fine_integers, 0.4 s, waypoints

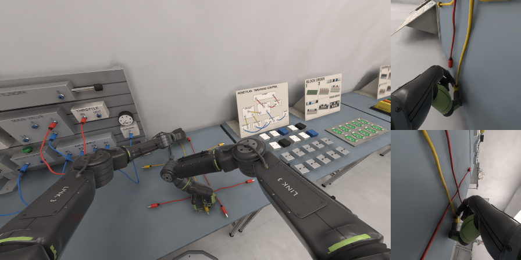R 301 -46 852, -67 -23 -71, 32 -95 0, 8, tips 17 30 106, 18 62 107, 7 44 74, -10 40 66, -22 39 59. L 728 117 853, 70 31 -65, -40 92 0, 3, tips 18 -34 106, 18 -58 108, 6 -45 63, -10 -43 56, -22 -42 51. Base. Head 0 40. Camera 109 1 1442, 76 0 -65, 0 -100 0
30102,-4610,85166,27536,4536,-11361,804,1749,3003,10597,1813,6248,10743,653,4366,7387,-1015,4018,6559,-2161,3861,5912,72763,11704,85294,-4691,22332,2151,295,1772,-3359,10603,1835,-5809,10796,603,-4499,6261,-991,-4261,5593,-2190,-4205,5094,0,0,0,-5,7002

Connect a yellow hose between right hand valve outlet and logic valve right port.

30102,-4625,85068,27535,4535,-11365,268,1735,3368,10598,1816,5609,10744,652,4371,7402,-1016,4018,6500,-2085,3936,5992,72786,11699,85260,-4691,22327,2157,16,1772,-3468,10501,1876,-5398,10592,603,-4499,6460,-991,-4267,5708,-2095,-4088,5207,-4,-2,-1,2,7003
